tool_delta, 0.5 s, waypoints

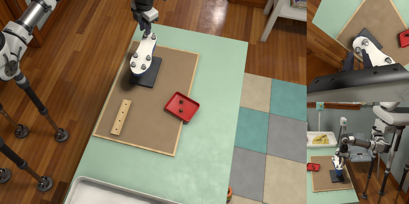R -31 853 855, 1 100 0, 65 0 -76, 24. Camera 1051, 0 86 51, 100 0 0

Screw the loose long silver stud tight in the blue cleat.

R466489431500500500544
